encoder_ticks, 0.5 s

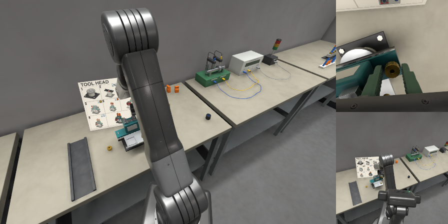R joints -37 40 93 0 47 -166, 471 231 126, 0 0 -100, 40 -92 0, 32. Torso joints 539. Base. Camera -86 13 736, 72 10 -68, 14 -99 0
1623,2499,3111,2048,2580,158,32,539,0,0,2048

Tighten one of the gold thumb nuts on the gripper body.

1624,2499,3110,2047,2582,155,0,539,0,0,2048
